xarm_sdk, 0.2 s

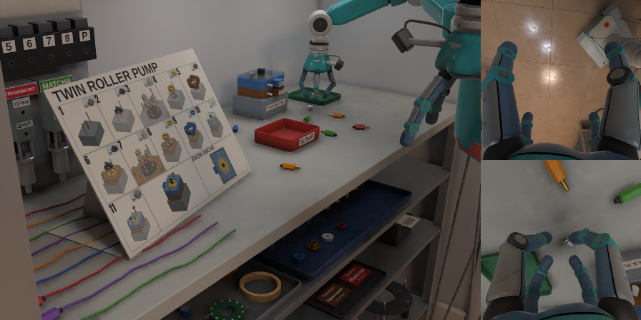R 270 -685 52, -1 0 -100, 94 -34 -1, 36, tips 0 -25 123, 24 0 123, 0 25 124, -25 0 123. L 418 280 266, 0 0 -100, 0 -100 0, 126, tips 0 73 123, 73 0 123, 0 -73 123, -73 0 123. Base. Camera 808 845 484, -18 -91 -37, -98 19 1
right.set_servo_cartesian([270.0, -685.2, 51.8, -179.7, 0.4, 70.1])
right.set_gripper_position(245)
right.move_thumb(0.0, -24.7, 123.4)
right.move_index(24.4, 0.0, 123.0)
right.move_middle(0.0, 25.1, 123.7)
right.move_ring(-24.8, 0.0, 123.4)
left.set_servo_cartesian([418.1, 279.8, 265.6, 180.0, 0.1, 0.1])
left.set_gripper_position(850)
left.move_thumb(0.0, 72.7, 123.1)
left.move_index(72.8, 0.0, 123.1)
left.move_middle(0.0, -72.8, 123.1)
left.move_ring(-72.8, 0.0, 123.1)
base.move(0.0, 0.0, 0.0)

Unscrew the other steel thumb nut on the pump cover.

right.set_servo_cartesian([269.6, -685.0, 56.6, -179.6, 0.4, 70.1])
right.set_gripper_position(236)
right.move_thumb(0.0, -24.7, 123.5)
right.move_index(24.2, 0.0, 122.7)
right.move_middle(0.0, 25.0, 123.8)
right.move_ring(-24.2, 0.0, 123.1)
